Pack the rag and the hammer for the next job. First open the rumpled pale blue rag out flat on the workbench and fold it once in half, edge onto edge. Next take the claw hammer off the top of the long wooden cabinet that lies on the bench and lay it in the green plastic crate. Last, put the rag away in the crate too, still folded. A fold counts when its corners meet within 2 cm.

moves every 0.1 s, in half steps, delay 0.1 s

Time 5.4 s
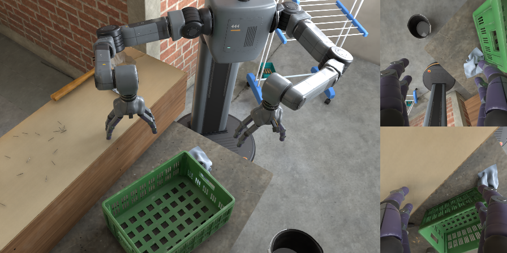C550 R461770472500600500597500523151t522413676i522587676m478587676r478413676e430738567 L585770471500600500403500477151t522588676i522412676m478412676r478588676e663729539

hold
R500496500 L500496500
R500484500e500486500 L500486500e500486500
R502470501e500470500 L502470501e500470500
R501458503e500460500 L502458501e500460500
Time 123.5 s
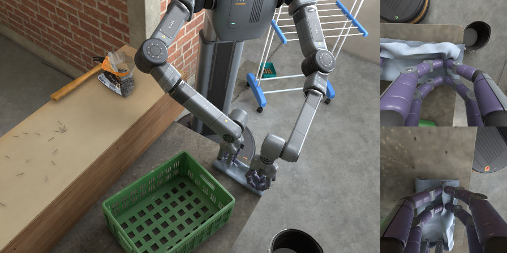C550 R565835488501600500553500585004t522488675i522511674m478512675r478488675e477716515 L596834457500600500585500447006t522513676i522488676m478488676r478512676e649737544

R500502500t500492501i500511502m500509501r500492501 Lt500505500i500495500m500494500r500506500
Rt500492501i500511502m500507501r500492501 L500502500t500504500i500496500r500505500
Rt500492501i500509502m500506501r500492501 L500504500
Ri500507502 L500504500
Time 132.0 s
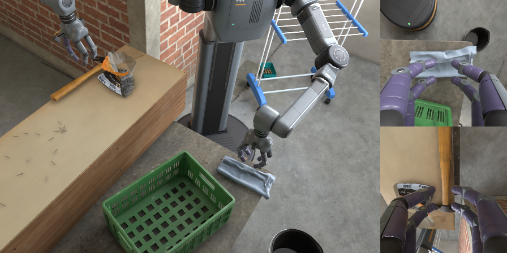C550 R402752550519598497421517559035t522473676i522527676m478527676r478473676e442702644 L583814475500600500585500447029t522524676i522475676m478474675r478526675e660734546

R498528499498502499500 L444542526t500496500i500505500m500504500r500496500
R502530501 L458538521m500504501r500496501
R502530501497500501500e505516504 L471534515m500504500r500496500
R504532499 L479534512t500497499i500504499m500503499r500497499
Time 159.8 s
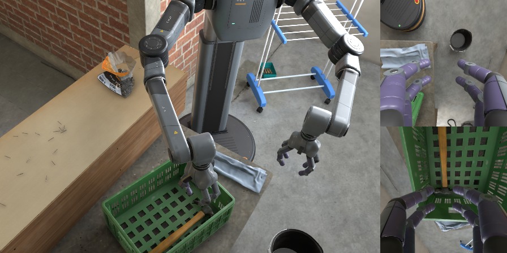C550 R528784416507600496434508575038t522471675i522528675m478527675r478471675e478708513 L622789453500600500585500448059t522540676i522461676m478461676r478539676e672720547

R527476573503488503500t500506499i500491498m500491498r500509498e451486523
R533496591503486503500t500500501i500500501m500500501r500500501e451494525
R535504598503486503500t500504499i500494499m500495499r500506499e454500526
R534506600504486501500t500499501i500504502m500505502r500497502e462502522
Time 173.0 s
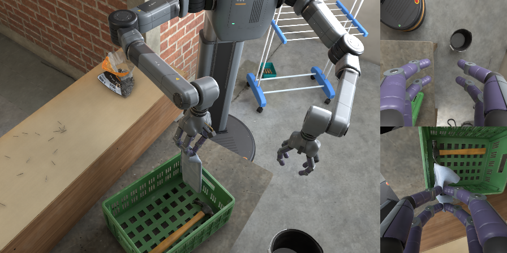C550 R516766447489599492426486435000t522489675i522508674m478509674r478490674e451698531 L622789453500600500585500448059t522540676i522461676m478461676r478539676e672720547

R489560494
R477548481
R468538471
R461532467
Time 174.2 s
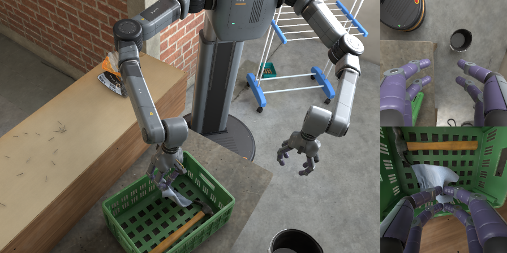C550 R492790426486598489426483435000t522489675i522508674m478509674r478490674e455705528 L622789453500600500585500448059t522540676i522461676m478461676r478539676e672720547

R455540458494500504500
R455542460494500504500
R458546464494500504500
R460548464494500504500
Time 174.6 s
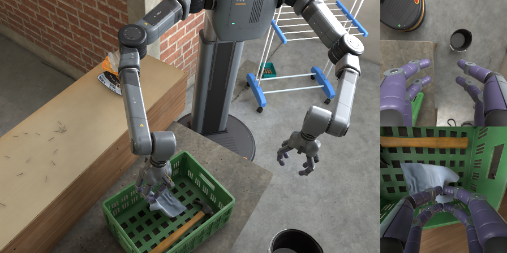C550 R480801416483598486427478435000t522489675i522508674m478509674r478490674e461710524 L622789453500600500585500448059t522540676i522461676m478461676r478539676e672720547

R465550466494500504500
R468554471496500505500
R472552473496500505500
R475552476494500504500
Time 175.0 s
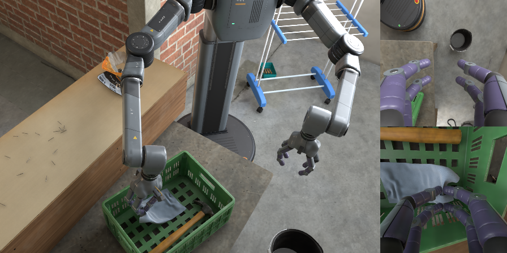C550 R472812409480597485428475436000t522489675i522508674m478509674r478490674e469715520 L622789453500600500585500448059t522540676i522461676m478461676r478539676e672720547

R478552479
R483554483
R488550485
R493544491
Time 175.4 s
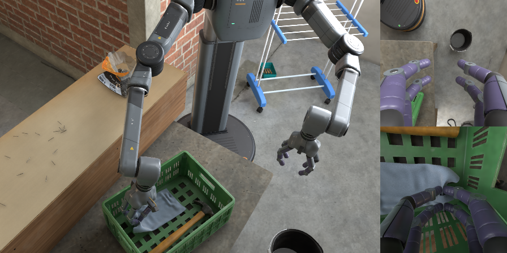C550 R468824405479596483428473436000t522489675i522508674m478509674r478490674e479722516 L622789453500600500585500448059t522540676i522461676m478461676r478539676e672720547

R500538500
R507530505
R505516504
hold
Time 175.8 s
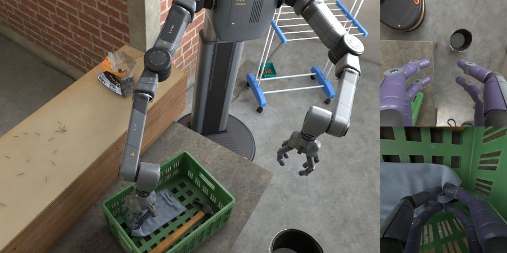C550 R468830406479596483428473436000t522489675i522508674m478509674r478490674e483726516 L622789453500600500585500448059t522540676i522461676m478461676r478539676e672720547

hold
R498498499
R496496499t500507497i500492497m500491496r500509496
R497496497t500498500i500502501m500502500r500499500
R499496497t500494501i500508502m500507502r500493502
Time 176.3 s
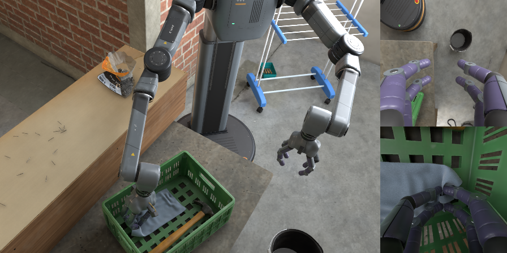C550 R468830405479596482428472436000t522489675i522508674m478509674r478490674e484726516 L622789453500600500585500448059t522540676i522461676m478461676r478539676e672720547

R499496497t500489501i500514502m500513502r500487502
R496496499
R498492499r500494500
R500482500t500499500i500502500m500502500
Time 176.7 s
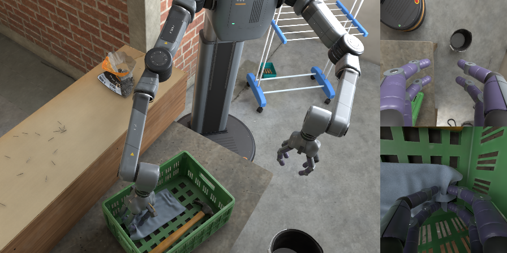C550 R468829405479596482428472436023t522479676i522521676m478521676r478479676e484725515 L622789453500600500585500448059t522540676i522461676m478461676r478539676e672720547

R502466501
R503454503
R502448505
R504446506t500499500i500501500m500501500r500498500
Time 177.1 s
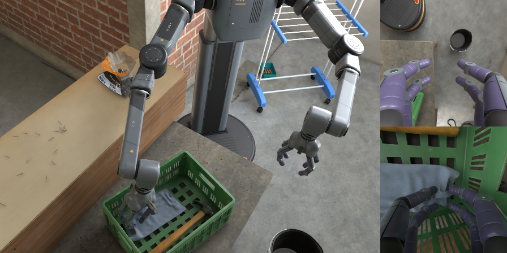C550 R468821405479596482428472437024t522478676i522522676m478522676r478478676e476720517 L622789453500600500585500448059t522540676i522461676m478461676r478539676e672720547

R508442507503500497500
R513438511506500494500t500496500i500504500m500504500r500496500
R519430518510500489500t500496500i500504500m500504500r500496500
R525426524514500486500i500504500m500504500
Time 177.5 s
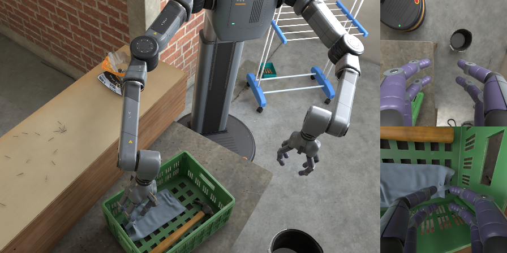C550 R470808407482597484427476436029t522476676i522524676m478524676r478476676e468714519 L622789453500600500585500448059t522540676i522461676m478461676r478539676e672720547

R529428532514500486500t500494500i500506500m500506500r500494500
R528436535513500488500t500496500i500504500m500504500r500496500e474470512
R522450533512500490500t500489500i500511500m500511500r500489500
R519464530510500491500t500497500i500504500m500504500r500497500
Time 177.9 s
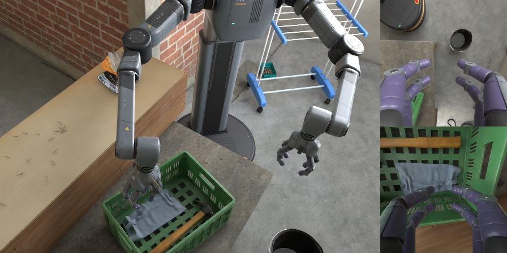C550 R476795413490599492426487434040t522470676i522529676m478529676r478471676e464709522 L622789453500600500585500448059t522540676i522461676m478461676r478539676e672720547

R516472531509500493500t500491500i500510500m500510500r500490500
R516474533507500492500t500497500i500504500m500504500r500496500
R515474535507500492500t500489500i500511500m500511500r500489500
R515476535507502492500t500484500i500517500m500517500r500483500
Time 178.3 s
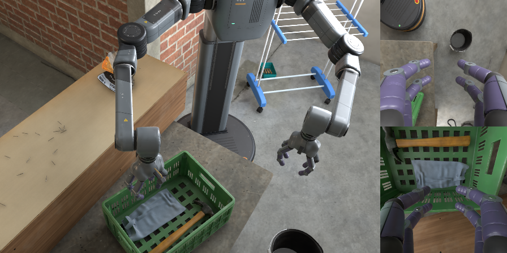C550 R480787421497600498425496434058t522461676i522539676m478539676r478461676e457706526 L622789453500600500585500448059t522540676i522461676m478461676r478539676e672720547

R510484520t500481500i500520500m500520500r500480500
R502494507503500499500r500486500
R502500501
hold
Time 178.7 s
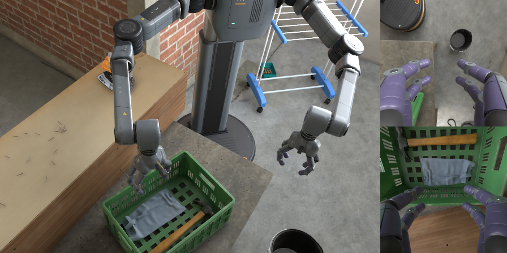C550 R482785425499600500425500434097t522442676i522558676m478558676r478442676e456705527 L622789453500600500585500448059t522540676i522461676m478461676r478539676e672720547

hold
hold
R531492526495500507500
R563486550490500511500
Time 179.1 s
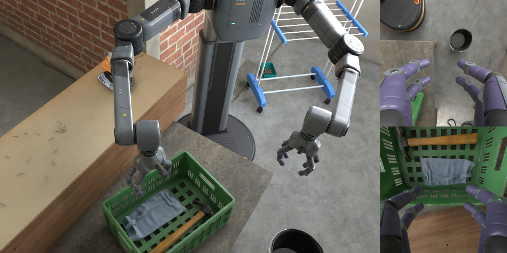C550 R482785426499600500425499434099t522441676i522560676m478560676r478441676e454705529 L622789453500600500585500448059t522540676i522461676m478461676r478539676e672720547

R577482564486500514500
R578484566486500514500
R576486566488500515500
R575492563488500515500
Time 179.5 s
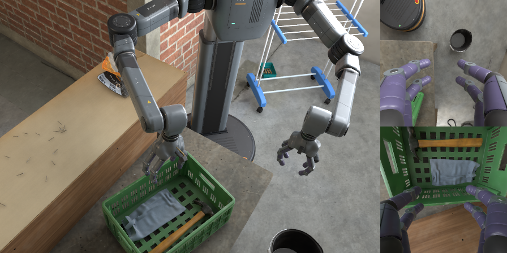C550 R499781439488599489426484435099t522441676i522560676m478560676r478441676e449702534 L622789453500600500585500448059t522540676i522461676m478461676r478539676e672720547

R574496561489500513500
R572498560491500514500
R572500560491500514500e518492481
R572502560489500513500e523496477
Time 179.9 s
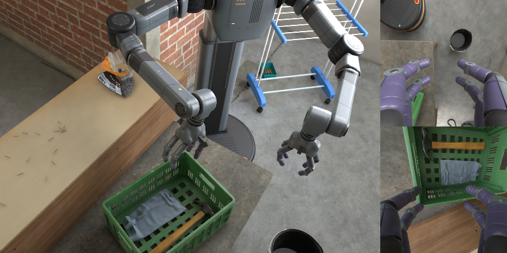C550 R514780452477595481428470437099t522441676i522560676m478560676r478441676e450702532 L622789453500600500585500448059t522540676i522461676m478461676r478539676e672719547

R572504560489498513500e529500472
R566506558491500514500e532504469
R545502535495500509500
hold
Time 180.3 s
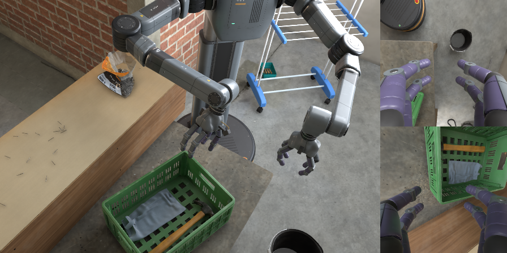C550 R529781464468591473432458440099t522441676i522560676m478560676r478441676e456702527 L622789453500600500585500448059t522540676i522461676m478461676r478539676e672720547

hold
R497500501
R496500499500502500500t500503500i500497500m500497500r500503500
R483500481497512497500i500496500
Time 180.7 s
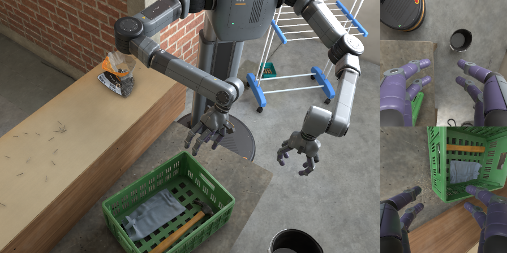C550 R530781464468591473432458440099t522441676i522560676m478560676r478441676e456702527 L622789453500600500585500448059t522540676i522461676m478461676r478539676e672720547

R467500462495526492500t500507500i500491500m500492500r500509500
R456502452493534489500t500503500i500495500m500496500r500505500
R452504451493534489500t500505500i500495500m500496500r500505500
R452504451495532490500t500506500i500495500m500495500r500505500
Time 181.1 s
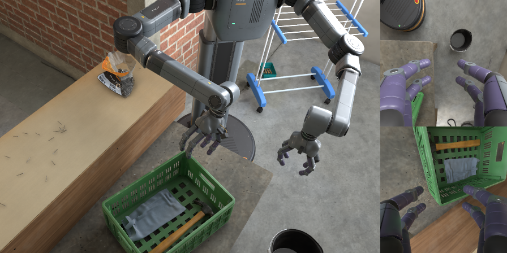C550 R522781456468592476419460456087t522447676i522553676m478554676r478448676e454703528 L622789453500600500585500448059t522540676i522461676m478461676r478539676e672720547

R454504451495532490500t500505500i500495500m500492500r500505500
R455502454493534489500t500504500i500495500m500495500r500505500
R453502453493534489500t500505500i500495500m500493500r500505500
R453502453493532489500i500495500r500505500
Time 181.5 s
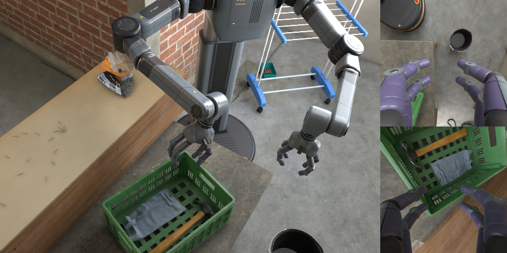C550 R512782446470593480408466480075t522453676i522547676m478547676r478453676e454704529 L622789453500600500585500448059t522540676i522461676m478461676r478539676e672720547

R453502453493532489500t500508500i500492500m500492500r500508500
R454502451493534491500t500505500i500495500m500495500r500505500
R456504450493534491500t500508500i500493500m500492500r500507500
R457504453493532491500i500495500r500505500
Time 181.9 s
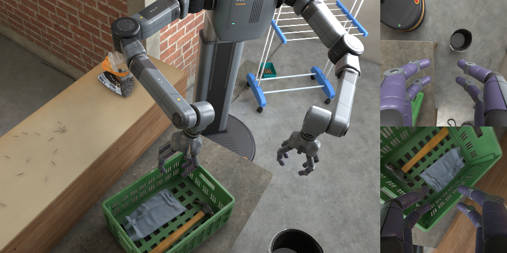C550 R501783435472595484404473506060t522460676i522540676m478540676r478460676e455705528 L622789453500600500585500448059t522540676i522461676m478461676r478539676e672720547

R454502451493532489500t500508500i500492500m500492500r500508500
R452502451493532489500r500505500
R453502453493534491500t500506500i500492500m500492500r500508500
R455504454493534491500t500506500
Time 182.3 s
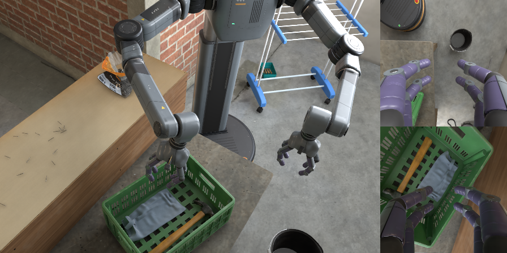C550 R491784425476596486407481531044t522469676i522532676m478532676r478467676e457706526 L622789453500600500585500448059t522540676i522461676m478461676r478539676e672720547

R457506455493532491500t500506500i500492500m500492500r500508500
R459512460493532491500t500506500i500495500
R462520465493530491500t500506500i500495500m500494500r500505500
R468536469494524494500i500495500m500495500r500505500
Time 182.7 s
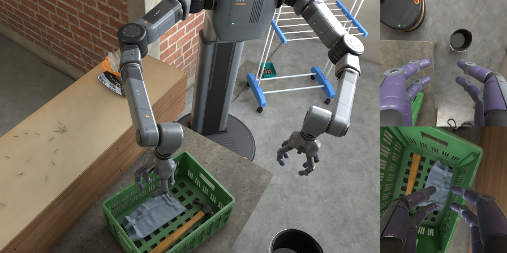C550 R481786415480597487417490554029t522477676i522525676m478524676r478475676e461708523 L622789453500600500585500448059t522540676i522461676m478461676r478539676e672720547

R473552475496518494500t500503499i500495499m500495499r500505499
R478564477495514496500t500501500i500498500m500498500r500503500
R481572482495512496500i500499500
R484574486495512496500
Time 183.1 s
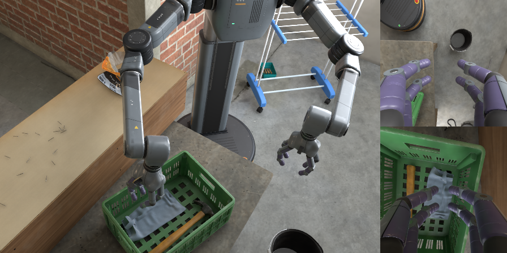C550 R476798410482598488425494566021t522480676i522520676m478519676r478480676e468713520 L622789453500600500585500448059t522540676i522461676m478461676r478539676e672720547

R484574486495514496500i500499500
R484572486495514496500
R484570486497512497500
R490546492496508499500
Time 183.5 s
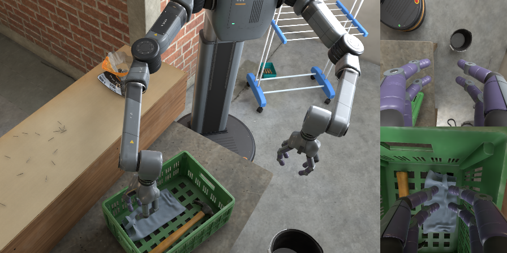C550 R472812407484598487431498573020t522480676i522520676m478519676r478480676e474719518 L622789453500600500585500448059t522540676i522461676m478461676r478539676e672720547

hold
hold
hold
R504462501503500499500
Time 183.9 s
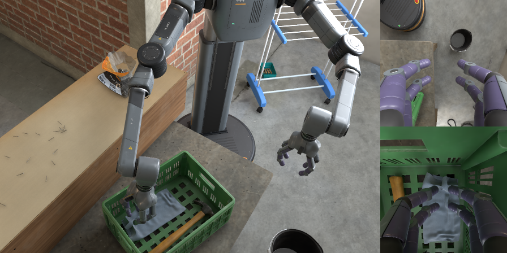C550 R471818406484598486434500575020t522480676i522520676m478519676r478480676e478721517 L622789453500600500585500448059t522540676i522461676m478461676r478539676e672720547

R508424501503500497500
R506406500503500497500
R506406502504500495500 L501498504t500504500i500496500m500496500r500504500
R508406503504500495500 L504490512t500505500i500494500m500494500r500505500
